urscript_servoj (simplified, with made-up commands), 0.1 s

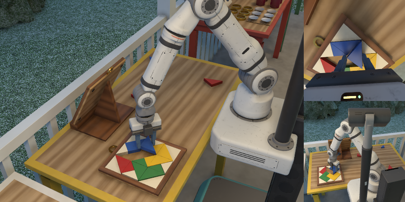R joints -41 33 122 1 25 88, 389 291 50, -1 0 -100, -74 -67 0, 48. Torso joints 505. Base. Camera -35 1140 960, 34 -73 -60, -91 -42 -1
servoj([-0.7197, 0.5701, 2.1305, 0.0152, 0.4437, 1.5432])
rq_move(145)
set_torso([0.505])
set_base([0.000, 0.000, 0.0000])

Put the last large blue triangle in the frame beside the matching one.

servoj([-0.7190, 0.5767, 2.1272, 0.0153, 0.4403, 1.5426])
rq_move(154)
set_base([0.000, 0.000, -0.0001])
